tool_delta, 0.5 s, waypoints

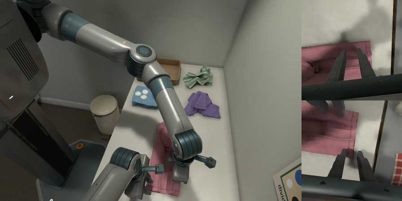R -15 724 204, 23 97 3, -19 7 -98, 30. L 99 714 242, 0 100 0, -19 0 -98, 30. Base. Camera 772, -1 74 67, 100 1 0

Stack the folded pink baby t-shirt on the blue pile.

R499470502500500500500 L500500500 B500473500
